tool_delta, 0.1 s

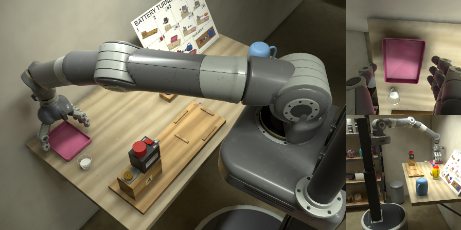R -427 998 760, 0 100 0, 62 0 78, 140, tips 0 -83 176, 30 80 178, 0 81 178, -30 81 178. Base. Camera 1056, -2 77 64, 100 3 0

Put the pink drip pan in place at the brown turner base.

R500500523500500500495t500505500i500495500m500496500r500496500 B500500500
